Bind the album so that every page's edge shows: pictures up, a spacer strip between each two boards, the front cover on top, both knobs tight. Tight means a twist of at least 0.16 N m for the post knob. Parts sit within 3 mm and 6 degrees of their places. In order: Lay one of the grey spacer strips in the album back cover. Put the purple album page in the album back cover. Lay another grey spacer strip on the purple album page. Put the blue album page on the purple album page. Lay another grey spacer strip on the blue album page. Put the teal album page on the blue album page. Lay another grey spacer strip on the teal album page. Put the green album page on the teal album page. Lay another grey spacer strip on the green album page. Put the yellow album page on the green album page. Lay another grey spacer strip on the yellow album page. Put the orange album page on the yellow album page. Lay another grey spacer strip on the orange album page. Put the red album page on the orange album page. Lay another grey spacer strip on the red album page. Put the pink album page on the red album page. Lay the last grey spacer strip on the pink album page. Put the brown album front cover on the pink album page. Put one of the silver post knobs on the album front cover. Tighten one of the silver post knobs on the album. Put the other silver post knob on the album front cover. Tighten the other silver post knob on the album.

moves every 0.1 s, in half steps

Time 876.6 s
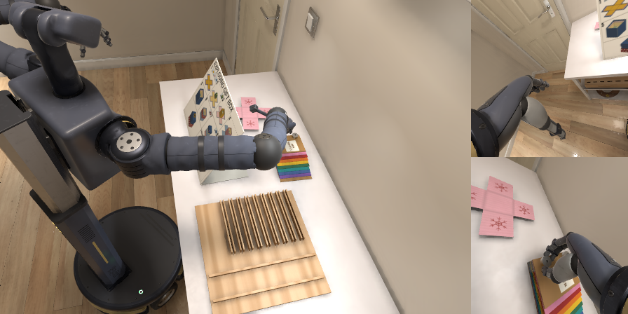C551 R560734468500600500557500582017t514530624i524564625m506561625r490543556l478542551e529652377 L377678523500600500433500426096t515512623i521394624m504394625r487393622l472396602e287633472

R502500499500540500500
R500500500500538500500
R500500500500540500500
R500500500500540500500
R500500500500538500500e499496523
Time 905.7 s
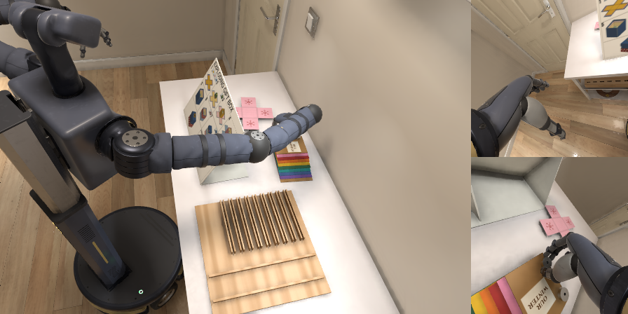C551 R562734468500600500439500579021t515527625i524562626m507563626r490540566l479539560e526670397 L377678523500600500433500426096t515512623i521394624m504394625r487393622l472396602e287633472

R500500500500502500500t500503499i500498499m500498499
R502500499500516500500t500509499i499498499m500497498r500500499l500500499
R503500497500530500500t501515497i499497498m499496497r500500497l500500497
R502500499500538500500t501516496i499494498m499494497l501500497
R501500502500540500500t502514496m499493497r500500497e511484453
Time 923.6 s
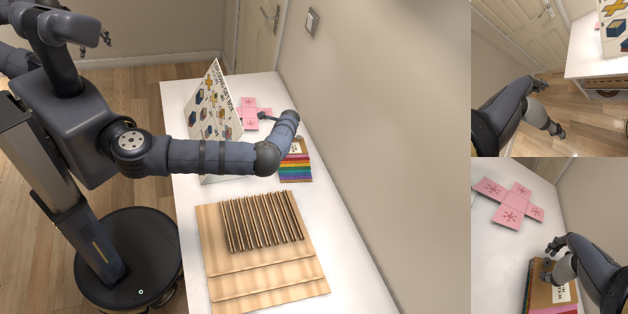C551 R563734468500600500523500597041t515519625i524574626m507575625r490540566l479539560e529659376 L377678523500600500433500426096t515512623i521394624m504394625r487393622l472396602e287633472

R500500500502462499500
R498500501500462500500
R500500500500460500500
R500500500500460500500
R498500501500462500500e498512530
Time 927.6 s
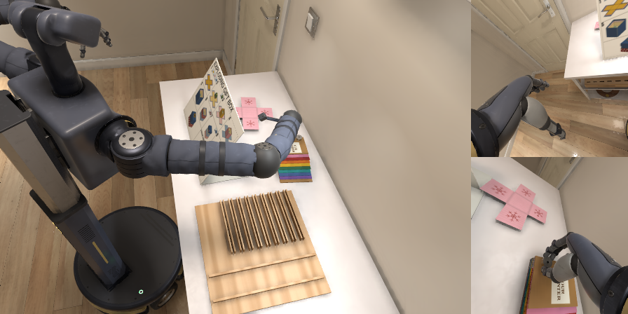C551 R563734468500600500525500597018t515530624i524561626m506563625r490542557l478541552e529658375 L377678523500600500433500426096t515512623i521394624m504394625r487393622l472396602e287633472

R500498500500538500500i499493498l500501499e500464508
R500498500500538500500 Le500504500
R500500500500540500500e499488504
R500500500500540500500
R502500499500540500500t502513496m500494497r500501500
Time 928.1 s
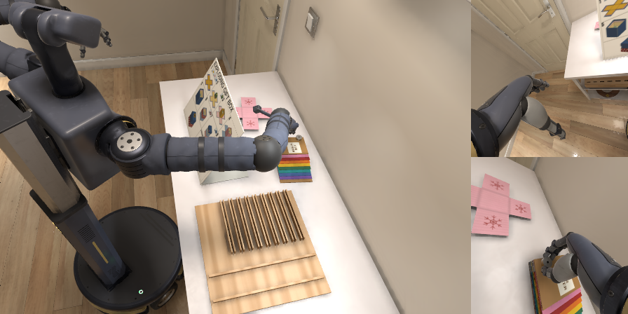C551 R563734468500600500557500582018t515530624i524561626m506563625r490542556l478542551e529653377 L377678523500600500433500426096t515512623i521394624m504394625r487393622l472396602e287633472

R500500500500540500500
R500500500500540500500
R498500501500540500500
R498498501500538500500
R498498499500538500500e499496523
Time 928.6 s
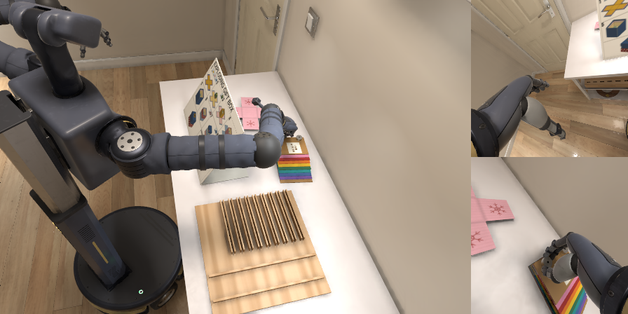C551 R563734467500600500582499557017t514530624i524561626m506564625r490543556l478542551e529654380 L377678523500600500433500426096t515512623i521394624m504394625r487393622l472396602e287633472

R498498501500540500500
R500498500498540501500
R500500500498538501500
R499500498500538500500
R499500498500538500500
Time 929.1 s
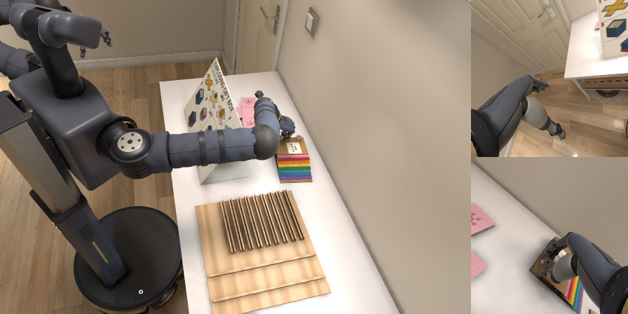C551 R563734467500600500597500524017t514530624i524561626m506564625r490543556l478542551e529654387 L377678523500600500433500426096t515512623i521394624m504394625r487393622l472396602e287634472

R500500500500538500500e495498533
R500500500500538500500
R500500500500540500500
R498500501498540501500
R498500501498536501500
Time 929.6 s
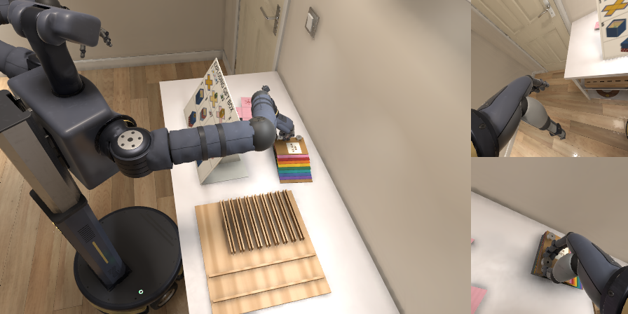C551 R563734467500600500599500488017t514530624i524561626m506564625r490543556l478542551e527655396 L377678523500600500433500426096t515512623i521394624m504394625r487393622l472396602e287632472

R498500501500522500500
hold
hold
Rt502509498i499495498m500495498
Rt501503499i500498499m500498499
Rt500499500i500501500m500501500
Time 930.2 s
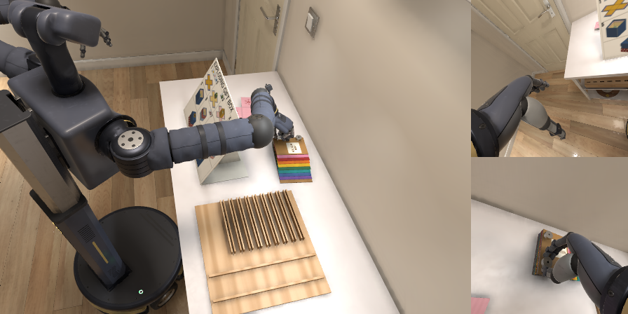C551 R563734467500600500598500478019t514529624i525562625m506565625r490543556l478542551e526655398 L377678523500600500433500426096t515512623i521394624m504394625r487393622l472396602e287632472

Rt500498500i500502500m500502500
Rt500497500i500503500m500503500
Rt500496500i500504500m500504500
Rt501492500i499512500m500509500r500498503l500498504
Rm500507500r500497504l500499503
Ri499507500r500498506l501498506
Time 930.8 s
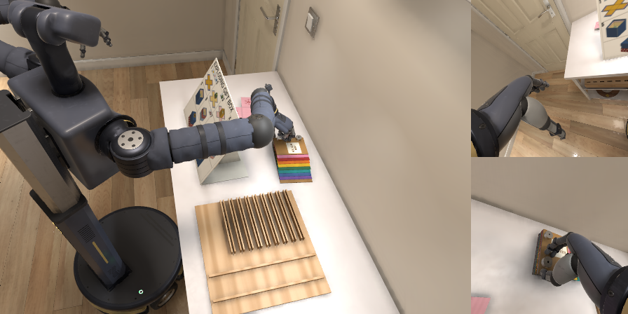C551 R563734467500600500598500479037t515521624i524573626m506573625r490541559l478540553e526655398 L377678523500600500433500426096t515512623i521394624m504394625r487393622l472396602e287632472

Rl501500503
R500500500500498500500l500500503
R500500500500484500500r500500502l500500502
R502500499500470500500r500500502
R501498498500462500500r500500502
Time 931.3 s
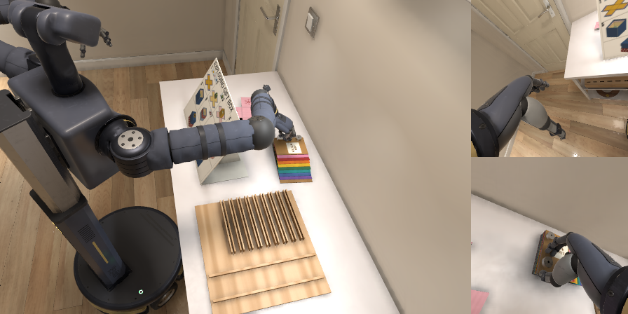C551 R563734468500600500599500490040t515520624i523575626m506574625r490540564l478540558e527655396 L377678523500600500433500426096t515512623i521394624m504394625r487393622l472396602e287632472

R499498498500460500500r500500502l500500501
R500500500500462500500
R500502500500462500500l501499501e505492467
R500500500500462500500 Le500500500
R500500500500462500500
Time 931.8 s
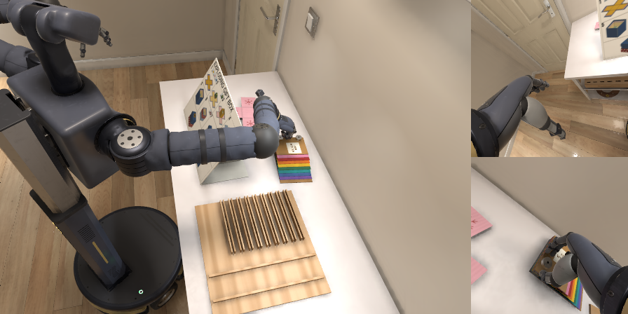C551 R563734468500600500597500525040t515520624i523575626m506574625r490540566l479539559e529654387 L377678523500600500433500426096t515512623i521394624m504394625r487393622l472396602e287632472

R499502498501462502500e503498474
R500498500502462501500
R500498500502462499500
R500498500500462500500
R500500500500462500500
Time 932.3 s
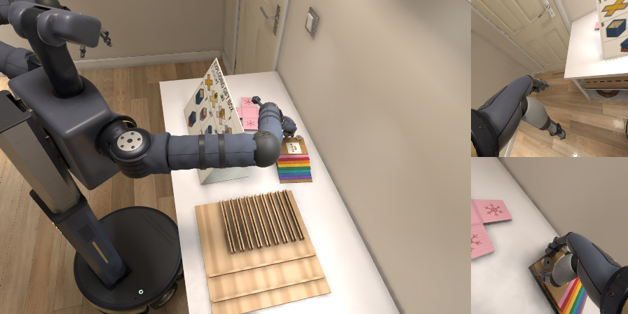C551 R563734468500600500582500558040t515520624i523575626m506574625r490540566l479539559e529654380 L377678523500600500433500426096t515512623i521394624m504394625r487393622l472396602e287633472

R500500500500462500500
R500500500500460500500e500494487
R502500499500460500500
R500500500502462499500
R500500500500462500500
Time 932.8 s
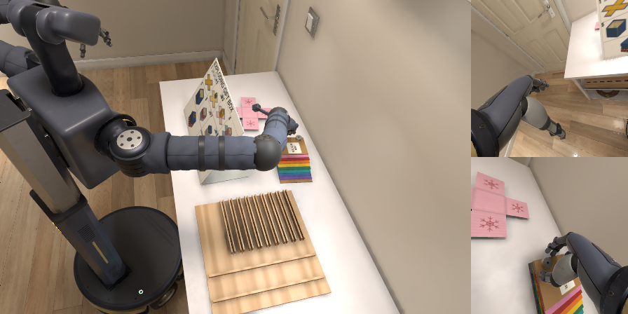C551 R563734468500600500556500583040t515520624i523575626m506574625r490540566l479539559e529653377 L377678523500600500433500426096t515512623i521394624m504394625r487393622l472396602e287632472

R500498500500462500500
R500500500500462500500
R499500498500460500500
R499500498500460500500
R499500498500460500500
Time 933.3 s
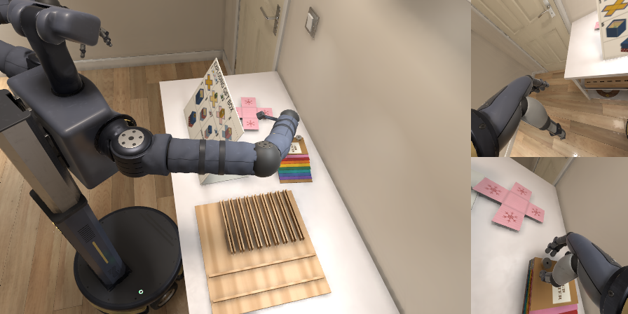C551 R563734468500600500524500597040t515520624i523575626m506574625r490540566l479539559e529658375 L377678523500600500433500426096t515512623i521394624m504394625r487393622l472396602e287632472

R498500501500460500500
R498500501500460500500
R498500501500462500500
R499500498500462500500
R499500498500460500500
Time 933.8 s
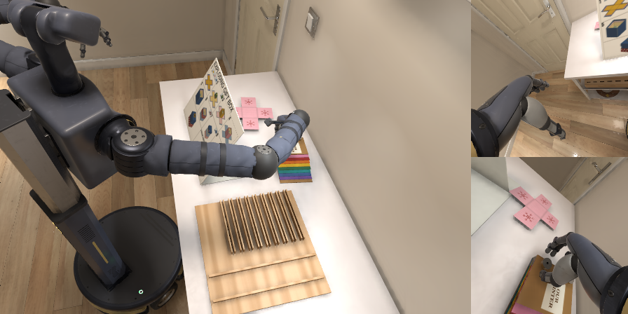C551 R562734468500600500488500599040t515520624i523575626m506574625r490540566l479539559e529665379 L377678523500600500433500426096t515512623i521394624m504394625r487393622l472396602e287632472

R500500500500460500500
R500502500500462500500
R502502499500462500500
R502500499500462500500
R500498500500462500500
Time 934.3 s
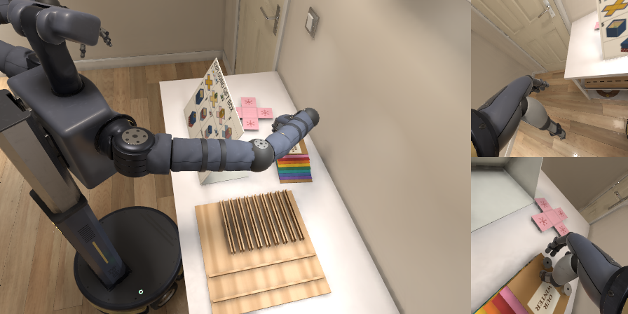C551 R563734467500600501454499589040t515520624i523575626m506574625r490540566l479539559e527669389 L377678523500600500433500426096t515512623i521394624m504394625r487393622l472396602e287632472

R499500498500464500500
R499500498500476500500
hold
hold
hold
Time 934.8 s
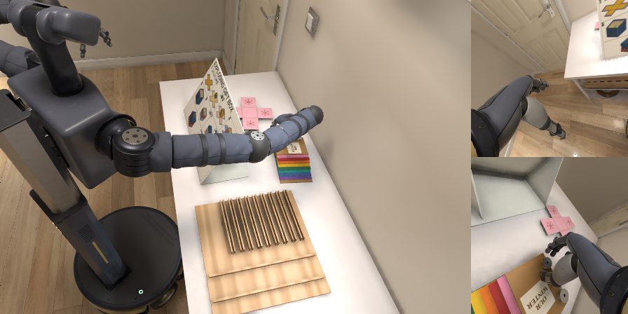C551 R563734467500600501439499579040t515520624i523575626m506574625r490540566l479539559e526671397 L377678523500600500433500426096t515512623i521394624m504394625r487393622l472396602e287632472

hold
hold
Rt500504500i500495500m500496500
Rm500495500
Rt500504500i500494500
Rt500503500i500494500m500495500
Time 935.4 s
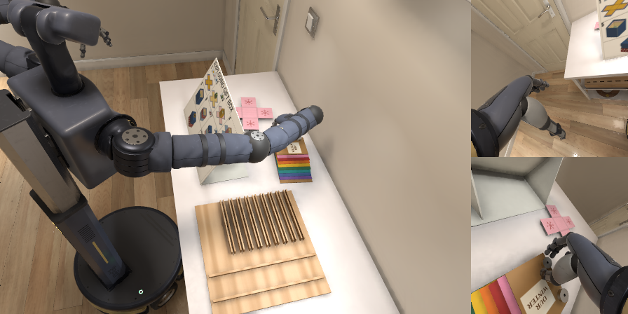C551 R563734467500600501439499579031t515524624i523569626m506570625r490540566l479539559e525670397 L377678523500600500433500426096t515512623i521394624m504394625r487393622l472396602e287632472

Rt500503500i500494500m500495500
Rt500503500i500494500m500495500
Rt500503500i500494500m500495500
Rt500504500i500494500m500495500
Rt500504500i500494500m500495500
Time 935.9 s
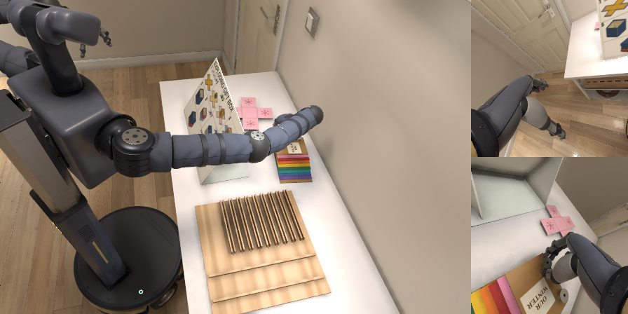C551 R563734467500600501439499579020t515527624i524561626m506563626r490540566l479539559e526670397 L377678523500600500433500426096t515512623i521394624m504394625r487393622l472396602e287632472

R500500500t500502499i500498499m500499499
Rt500507498i499496498m500497498r500500499l500501499
Rt501512496i499495497m500495497r500500497l500500497
R500500500500502500500t501512497i499494498
R500500500500516500500t501512497i499493498m499494498r500500497l501500497e509488474
R500498500500532500500r500500497
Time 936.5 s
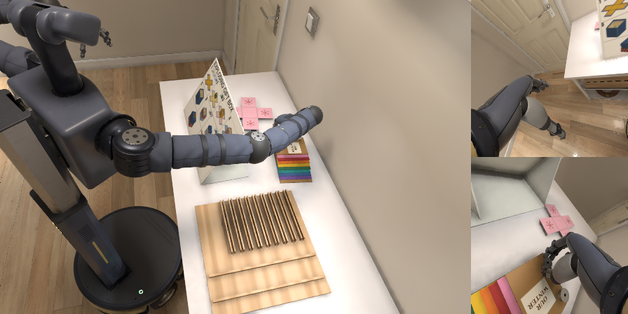C551 R563734467500600500443500582018t515528624i524559625m507562625r490540563l479539556e526670395 L377678523500600500433500426096t515512623i521394624m504394625r487393622l472396602e287632472

R502498499500538500500l501501498
R502500499500538500500r500500497l500500498
R500500500500538500500
R500500500500540500500r500500497l500500498
R500500500500540500500
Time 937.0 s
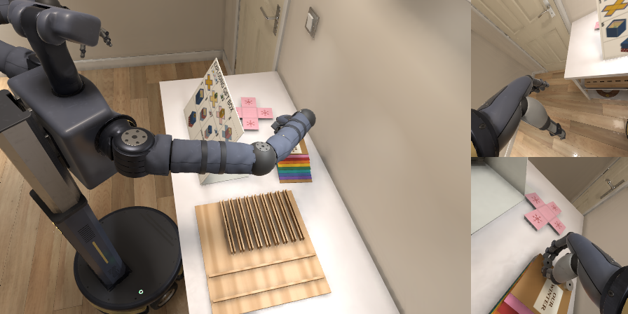C551 R563734467500600500475500597017t514528624i524559625m506562625r491540559l479539553e528667382 L377678523500600500433500426096t515512623i521394624m504394625r487393622l472396602e287632472

R500500500500538500500
R500500500500538500500r499501499l500501499e503476474
R500498500500538500500
R500498500500538500500
R500500500500540500500t503512497r500501499l500501499
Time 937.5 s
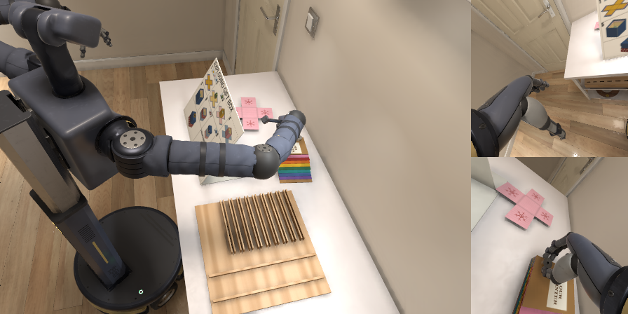C551 R563734468500600500510500600017t514528624i524559625m506562625r490541557l479541552e529661376 L377678523500600500433500426096t515512623i521394624m504394625r487393622l472396602e287633472

R500500500500540500500
R500498500500538500500
R500498500500538500500r500502499
R501500502500540500500e500468513
R500500500500540500500
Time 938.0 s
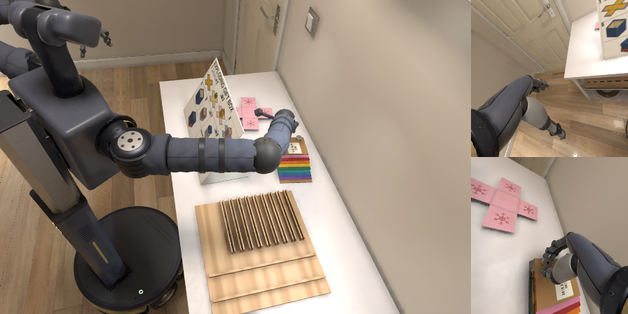C551 R563734468500600500544500590017t515528624i524559625m506562625r490543556l478541551e529654376 L377678523500600500433500426096t515512623i521394624m504394625r487393622l472396602e287633472

R498500501500540500500e499494504
R500500500500540500500
R500500500500540500500
R500500500500540500500
R498500501500538500500
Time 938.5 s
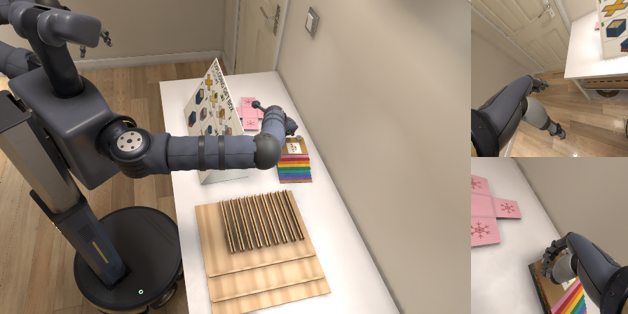C551 R563734468501600500573500568017t515528624i524559625m506562625r490543556l478541551e529653378 L377678523500600500433500426096t515512623i521394624m504394625r487393622l472396602e287633472

R498500501500538500500
R500500500500540500500
R500500500500540500500
R498500501500538500500
R498500501500538500500
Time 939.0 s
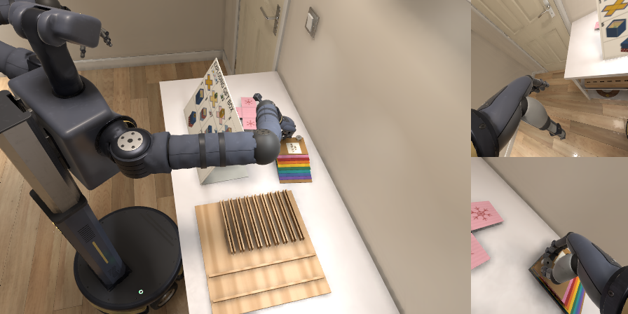C551 R563734468501600500593499538017t515529624i524559625m506562625r490543556l478541551e529654384 L377678523500600500433500426096t515512623i521394624m504394625r487393622l472396602e287633472

R498500499500538500500e497498532
R499500498498538501500
R500500500499540502500
R500500500500540500500
R500500500500538500500
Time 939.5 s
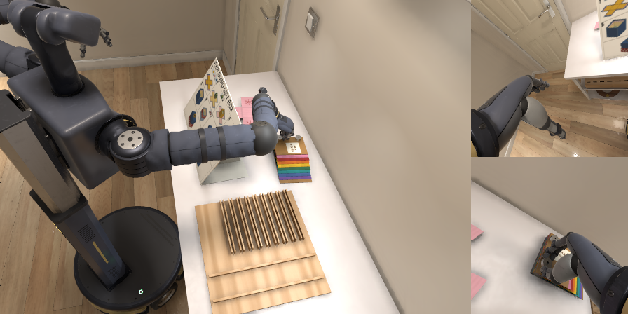C551 R563734467500600500600500502017t516529624i524559625m506562625r490543556l478541551e528655392 L377678523500600500433500426096t515512623i521394624m504394625r487393622l472396602e287632472

R498500501500538500500
R498500501500536500500
R498500499500522500500
hold
hold
